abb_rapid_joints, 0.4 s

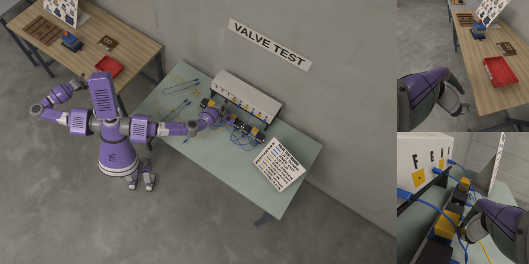R joints 50 79 -48 51 59 -65 110, 323 -767 109, 28 -3 -96, -56 -82 -13, 0, tips 13 38 124, 15 60 126, 6 44 64, -10 42 56. L joints 47 85 -29 132 64 -76 127, 419 300 244, 30 -54 -78, -38 -82 42, 13, tips 15 -27 124, 15 -67 125, 7 -43 74, -10 -40 66. Torso joints 493. Base. Camera -731 -590 2198, 41 2 -91, 11 -99 2
T_ROB_R: MoveAbsJ [50.0,79.3,-47.6,51.1,58.6,-65.2,109.8], vmax, fine, tool0;
T_ROB_R: g_MoveTo 0.0;
T_ROB_R: Set_thumb [12.6,37.6,123.8];
T_ROB_R: Set_index [15.4,59.8,126.2];
T_ROB_R: Set_middle [6.5,44.3,63.8];
T_ROB_R: Set_ring [-10.2,42.0,56.3];
T_ROB_L: MoveAbsJ [46.6,84.9,-29.2,131.8,64.3,-75.7,127.2], vmax, fine, tool0;
T_ROB_L: g_MoveTo 13.5;
T_ROB_L: Set_thumb [15.2,-26.7,124.1];
T_ROB_L: Set_index [14.8,-67.0,125.3];
T_ROB_L: Set_middle [6.5,-43.2,74.0];
T_ROB_L: Set_ring [-9.8,-40.1,66.1];
Set_torso [493.4];
Set_base [0.0,0.0,0.0];

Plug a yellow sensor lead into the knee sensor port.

T_ROB_R: MoveAbsJ [49.9,78.9,-47.4,50.7,58.6,-64.4,109.6], vmax, fine, tool0;
T_ROB_R: g_MoveTo 0.4;
T_ROB_R: Set_thumb [19.0,65.3,111.4];
T_ROB_R: Set_index [21.8,28.3,111.1];
T_ROB_R: Set_middle [6.5,45.3,62.7];
T_ROB_R: Set_ring [-10.2,43.3,56.1];
T_ROB_L: MoveAbsJ [46.8,84.4,-29.2,131.6,64.2,-76.1,127.0], vmax, fine, tool0;
T_ROB_L: Set_thumb [15.3,-27.0,124.2];
T_ROB_L: Set_index [15.1,-67.3,125.2];
T_ROB_L: Set_middle [6.4,-43.8,73.8];
T_ROB_L: Set_ring [-9.8,-40.1,66.2];
